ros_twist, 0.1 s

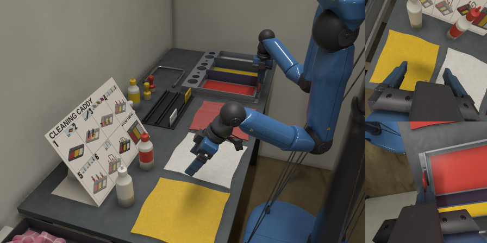R 306 -425 911, 0 0 -100, 100 0 0, 4. L 417 360 979, 50 7 -86, 14 -99 0, 94. Base. Camera 170 1178 1708, 27 -78 -56, -95 -33 0

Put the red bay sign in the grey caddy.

right_twist: {linear: {x: 0.013, y: 0.004, z: -0.011}, angular: {x: 0.00, y: 0.00, z: 0.00}}
right_gripper: {position: 0.000}
left_twist: {linear: {x: 0.000, y: 0.000, z: 0.000}, angular: {x: 0.00, y: 0.00, z: 0.00}}
left_gripper: {position: 0.094}
cmd_vel: {linear: {x: 0.000, y: 0.000}, angular: {z: 0.00}}
